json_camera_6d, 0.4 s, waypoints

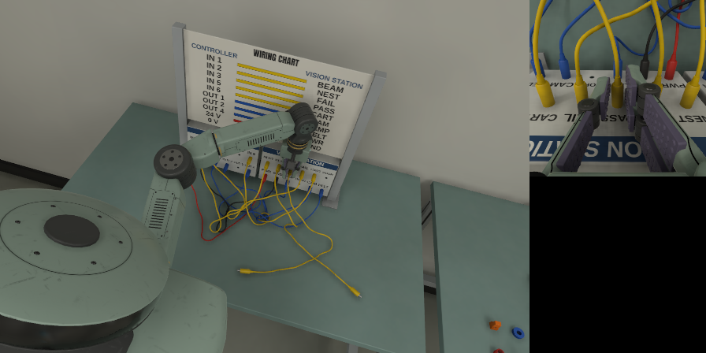R 82 -16 1234, -8 57 82, -96 -26 8, 16. Base. Camera 1041, 12 -65 -75
{"arm": {"position": [0.082, -0.016, 1.234], "rotation": [-0.253, 0.783, -0.568, -0.964, -0.255, 0.077], "gripper": 0.016}, "base": [0.000, 0.000, 0.000]}

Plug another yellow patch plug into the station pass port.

{"arm": {"position": [0.083, -0.014, 1.232], "rotation": [-0.258, 0.785, -0.563, -0.962, -0.259, 0.079], "gripper": 0.027}, "base": [0.000, 0.000, 0.000]}
